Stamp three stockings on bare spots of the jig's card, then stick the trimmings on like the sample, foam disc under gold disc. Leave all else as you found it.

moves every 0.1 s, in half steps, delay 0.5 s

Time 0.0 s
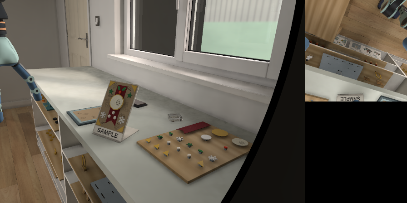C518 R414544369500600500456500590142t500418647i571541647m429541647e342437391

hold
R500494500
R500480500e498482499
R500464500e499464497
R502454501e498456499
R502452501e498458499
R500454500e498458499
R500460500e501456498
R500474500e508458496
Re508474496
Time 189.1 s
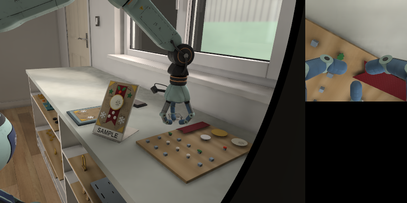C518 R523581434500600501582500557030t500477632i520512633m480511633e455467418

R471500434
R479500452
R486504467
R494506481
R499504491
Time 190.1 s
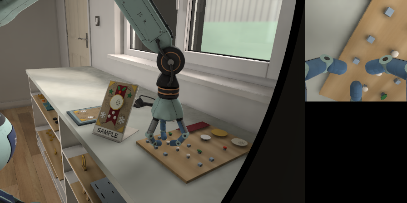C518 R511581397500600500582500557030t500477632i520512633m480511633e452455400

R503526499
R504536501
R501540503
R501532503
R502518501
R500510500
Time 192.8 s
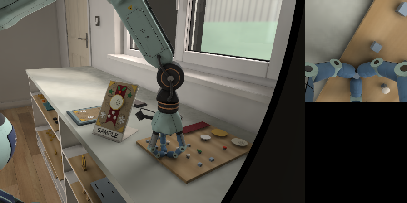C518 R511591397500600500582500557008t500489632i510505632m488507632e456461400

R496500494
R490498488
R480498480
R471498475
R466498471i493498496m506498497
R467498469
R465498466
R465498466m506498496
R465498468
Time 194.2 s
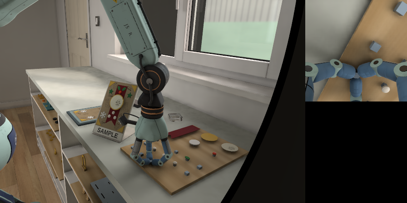C518 R499591385500600500582500557008t500490631i510505633m488507632e453456394

R477500481
R486500486
hold
R498500499
Rm507498496
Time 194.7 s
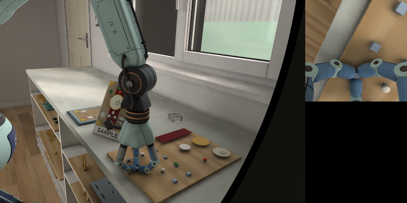C518 R489591377500600500582500557008t500490631i510506633m487507632e450452389

hold
Ri494498496m505498497
Rt500501500i498499499m502499499
Rt500499500i501501500m499501500
Rt500496500i503502500m497502500
Rt500494500i505503500m496503500
Rt500489501i510506500m491505500
Ri508504500m494504500
Ri505503500m497502500
hold
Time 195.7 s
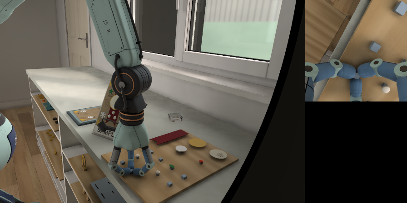C518 R487591374500600500582500557009t500490632i510506633m487507632e449451387

Rt500499500
R500498500
R501490498
R501480498
R500466500
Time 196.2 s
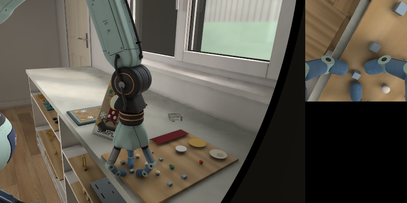C518 R487591374500600500582500557029t500478632i519511633m479512632e449451388

R500458500
R500470500
hold
hold
hold
R504494508500490500500t500490501i511506503m490506503
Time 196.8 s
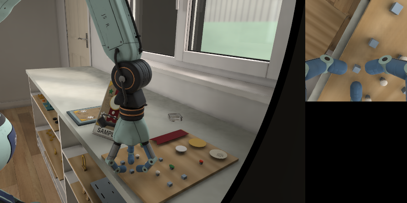C518 R487587374500600500582500557030t500477632i519511633m480512632e447448388

R510486520500478500500t500488503i511507504m489506504
R524486545500472500500t500489503
R540490565500468500500
R552496580500464500500
R558500587500462500500i501500500
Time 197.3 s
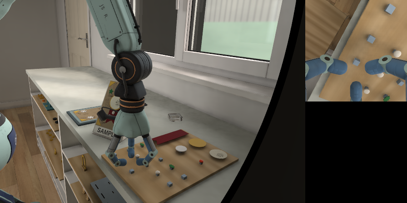C518 R487583374500600500581500558030t500477632i519511633m480512632e445446388

R563498591500460500500
R562494586501458498500
R562496588501456498500t500499501
R558502587502458501500
R552502580502460501500t500500501
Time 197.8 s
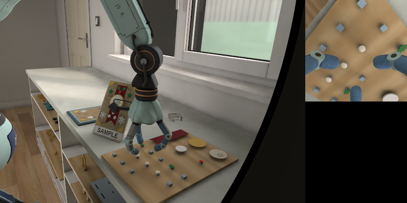C518 R497580391500600500560500580054t500465636i530518637m469518636e446447396

R546498572501460498500
R540496559501462498500
R532498546501466498500
R523498530501472498500
R517496519503478499500
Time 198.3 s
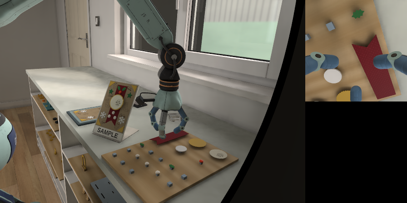C518 R513580415499600500524501597055t500464637i531518637m469518636e451456407

R507498509502488501500
R501500503500496500500
hold
hold
R498510499501500498500
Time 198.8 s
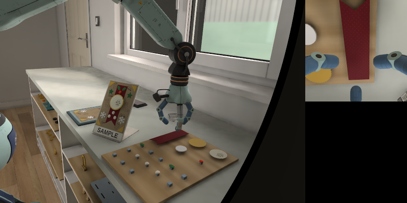C518 R523579428500600500492500600055t500465637i531518637m469518636e454463414

R498520499504500495500
R499528502505500493500
R501532503505498493500
R501532504506498494500
R499526502507500492500
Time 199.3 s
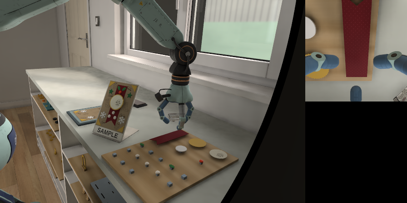C518 R523579428500600500489500599055t500465637i531518637m469518636e455464414

R498516499505500491500
R499508497504500495500
hold
R499502497501500498500
hold
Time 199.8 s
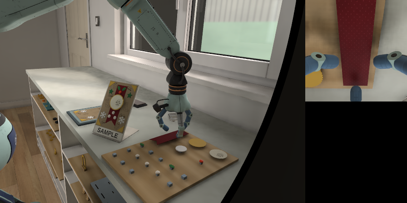C518 R523587429506600505488496599055t500465637i531518637m469518636e456466414

hold
R502498501
hold
hold
hold
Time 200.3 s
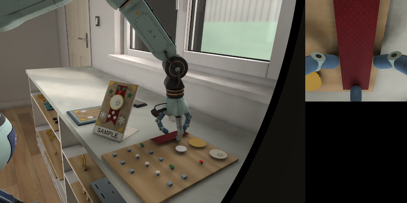C518 R523589429510599507487494599055t500465637i531518637m469518636e456466413

Rt500502499i499499500m502499500
Ri498499499m503499499
Rt500501499m502499499
R499502502t500501499m502499499
hold
R500502500i499499500
R500502500
hold
Rt500499500i501500499m499501499
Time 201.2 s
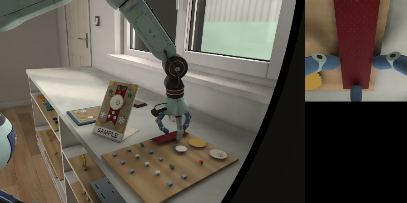C518 R523589429510599507487494599051t500466636i529517636m471517635e456465413

hold
Rt500500499
hold
hold
hold
R498502499
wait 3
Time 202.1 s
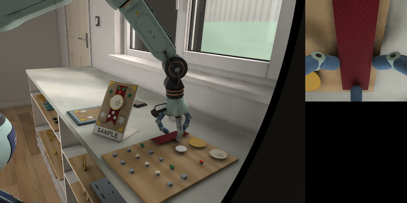C518 R523589429510599507487494599051t500466634i529516635m471517634e456466413

hold
hold
Ri496498498m504497498
hold
Ri496498498
Rt500502499i499500500m500500501
Ri501500501m499501501
Rt500504498i499499499m501500499
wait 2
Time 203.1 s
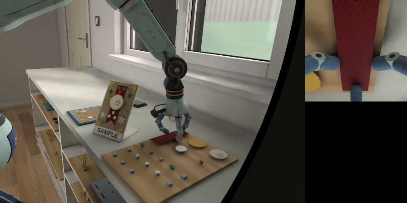C518 R523589429510599507487494599048t500466634i527515634m474515633e456466413

hold
R500500500
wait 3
R502498501
hold
R502498501
R500498500
R500496500
R500494500
R500490500
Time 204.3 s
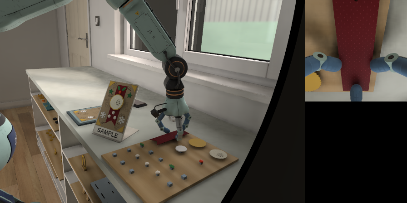C518 R523589429510599507487494599044t500469633i526515632m475515632e456466413

R498490499
hold
hold
hold
R501488503
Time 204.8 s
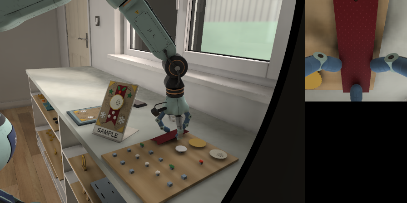C518 R523588429510599507487494599044t500469633i526515632m475515632e456465413

R502474507
R501466532
R504464561499500502500
R504474582
R501490592
R486496597499500502500
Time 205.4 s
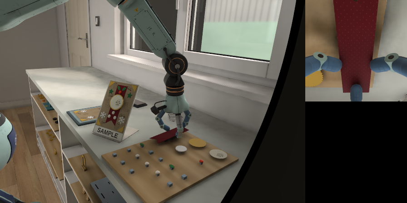C518 R523586429510599507488494599044t500469633i526515632m475515632e455463413

R469496597
R452500591499502502500
R442500583
R431502573
R423502561499500502500
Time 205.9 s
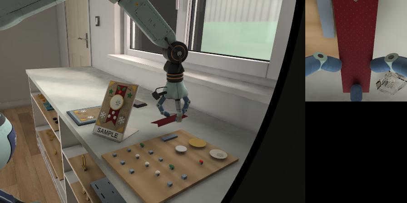C518 R524579446509599507488494599044t500469633i526515632m475515632e452463421

R415502554
R409502546499502502500
R405500540499502504500
R404498536
R402500531499500504500
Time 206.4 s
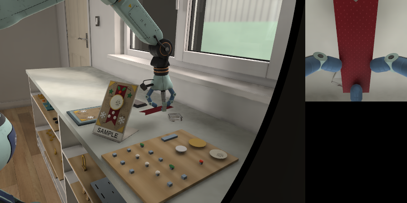C518 R510578470508599506489495599044t500469633i526515632m475515632e446462433

R405500523
R402498518499502504500
R404498514
R406500509
R416506502499500504500
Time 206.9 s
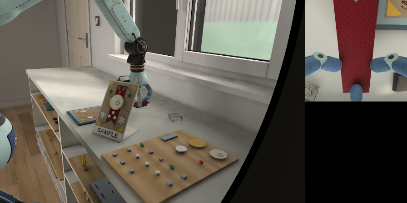C518 R485579483507600505490496599044t500469633i526515632m475515632e434454440

R436522496
R458536493
R479542494499500502500
R491540497
R496530499
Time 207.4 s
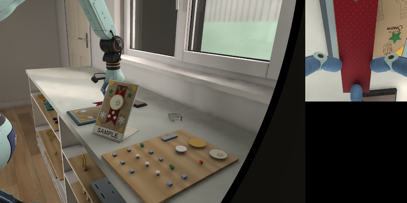C518 R458578487505600504491497600044t500469633i526515632m475515632e423446444

R497518501
R499508502
R500502500
hold
hold
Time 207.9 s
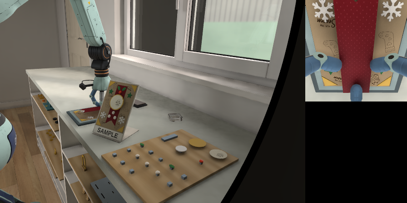C518 R447587486504600503491498600044t500469633i526515632m475515632e422449448

R500502500501502498500
R500502500502502494500
R498504499504500495500
R498504499503500497500
R500504500
R500504500
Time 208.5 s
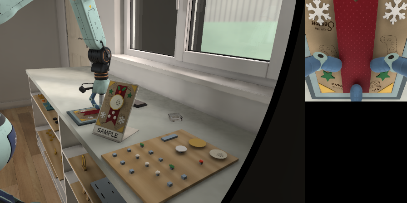C518 R447590486504600503491498600044t500469633i526515632m475515632e422451449

hold
hold
hold
R500500500t500500501i500500501m499500501
R500498500t500498501i502501501m497501502
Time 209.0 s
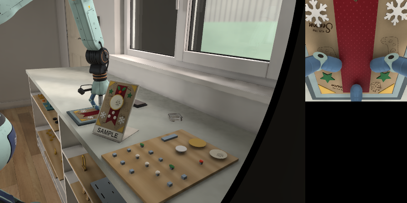C518 R447591486507600505492496600044t500469633i526515632m475515632e422451450

Rt500497501i504502502m496502503
Ri504502502m496502502
hold
Rt500499501
Ri503501502
R497500501i503502502
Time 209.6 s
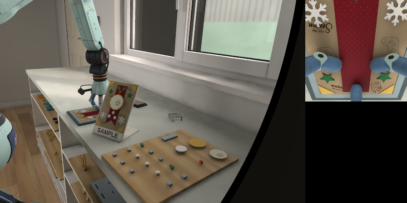C518 R447591486507600505492496600045t500469633i526515633m474515632e422451450

Ri503502502
R498500499i503502502
R498498499t500499501
R498498499497500503500
R501498498496500505500i503501501
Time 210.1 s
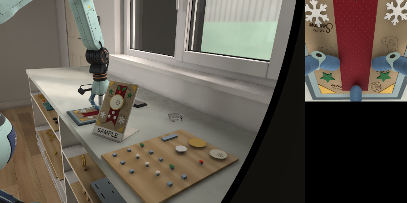C518 R447591486507600505492496600050t500467634i528516634m471517634e422451449

R503496499496500505500
Ri500499500
R500500500499500502500i498499499
R500500500499500502500
hold
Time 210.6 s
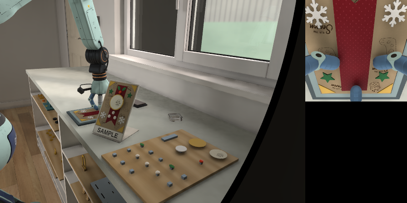C518 R446590486506600504492497600053t500466635i530518636m471517634e422450449

hold
Rt500506497i495497497m505497498
Rt500501500i498499500m502499500
Rt500503499i496498498m504498498
Rt500508499i497498499m505498499
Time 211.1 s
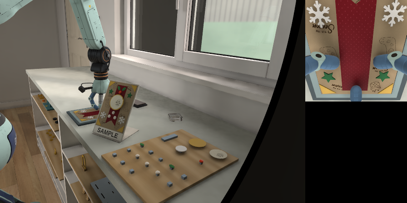C518 R446590486503600502492498600053t500466635i530517635m471517634e422451449

Ri493496499m506497499
hold
Rt500501500i498499500m501499500
Rt500503499i498499498m502498499
Rt500498500i499500500m500499500
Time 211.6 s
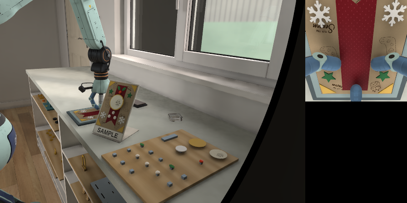C518 R446590486503600502492498600046t500469634i527515634m474515633e422451449

R502506501497500503500t500501499i496498499m503498499
R504510501496500505500t500502498i494496497m506497497
R502512501t500505497i492495496m508496496
R502512501499500502500t500500501i502501501m499501501
R502508501
R500506500t500496503
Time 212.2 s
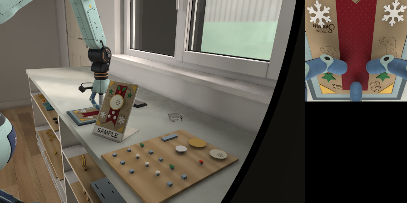C518 R446590486503600502492498600031t500477632i521512632m479512632e422451449

R500508500t500496503i505503503m496502503
Rm496503503
Rt500495503i505503503m495503503
Rt500495504i505504504m495503504
Rt500495504i506504504m494503504
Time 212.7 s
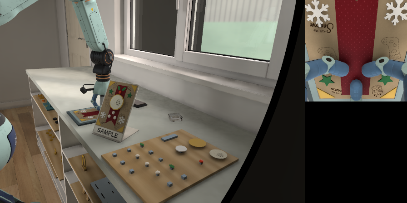C518 R447592486500600500492500600023t500480630i516509630m484510630e424453451

Rt500495504m494503504
R498508499t500495504i505504504
R498498499t500495504m495503504
R502482501i504503504
R520458499
R544440497t500502499i498499499m502499499
R570454495t500504498i497498498m503498498
R593476495t500504497i496497497
R601492490t500502498i498498498m502499498
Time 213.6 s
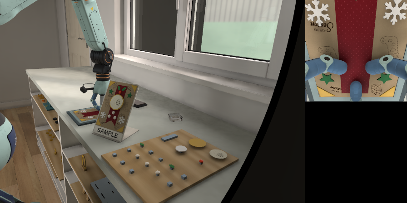C518 R447591486500600500492500600033t500476633i521512633m479512633e423453450

R600500483
R598500476
R601498468
R597500467
R594502464501498498500
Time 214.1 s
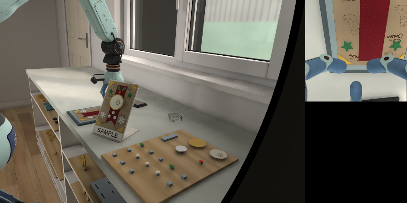C518 R461580485500600500492500600032t500477634i521512634m479512634e426449444

R593504455
R589506447
R584504439
R578502432
R571500426
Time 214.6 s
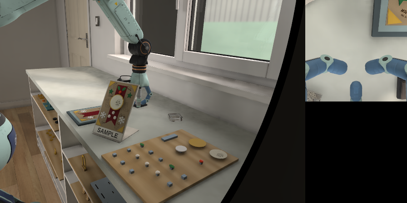C518 R489580478499600500492500600030t500477632i520511632m480511632e439458440

R562500422
R552500415
R541502404
R531498401
R521496401
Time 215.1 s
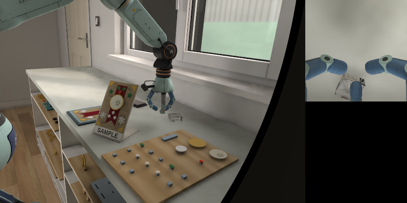C518 R513581463500600500491500600030t500477632i520511632m480511632e450467431

R509500403498498499500
R499504397
R489500396
R480496395
R473498399
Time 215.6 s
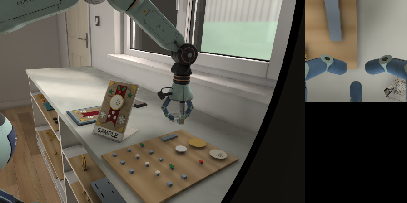C518 R527581438500600501491499600030t500477632i520511632m480511632e457470419

R469500402
R466500407
R467498414
R473500428
R479502446
